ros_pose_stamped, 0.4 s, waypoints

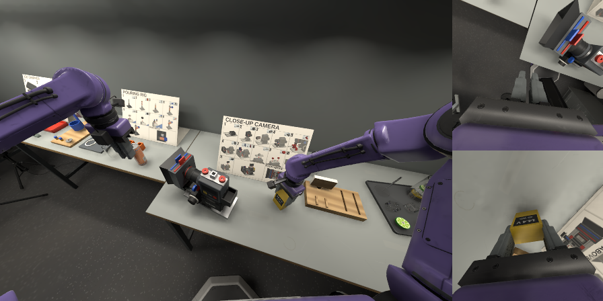R 439 -265 932, 0 -1 -100, 92 40 0, 55. L 479 300 1185, 0 0 -100, -18 -98 0, 12. Base. Camera 131 -3 1537, 70 -3 -71, -4 -100 0
right_pose: {position: {x: 0.4394, y: -0.2649, z: 0.9317}, orientation: {x: 0.548, y: 0.837, z: -0.003, w: 0.002}}
right_gripper: {position: 0.0555}
left_pose: {position: {x: 0.4791, y: 0.2997, z: 1.1854}, orientation: {x: 0.996, y: -0.088, z: 0.001, w: 0.001}}
left_gripper: {position: 0.0124}
base: {forward: 0.0000, left: 0.0000, turn_left: 0.000}

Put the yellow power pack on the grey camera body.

right_pose: {position: {x: 0.4388, y: -0.2589, z: 0.9637}, orientation: {x: 0.503, y: 0.864, z: -0.003, w: 0.002}}
right_gripper: {position: 0.0455}
left_pose: {position: {x: 0.4792, y: 0.2997, z: 1.1854}, orientation: {x: 0.996, y: -0.088, z: 0.001, w: 0.001}}
base: {forward: -0.0001, left: 0.0000, turn_left: 0.000}
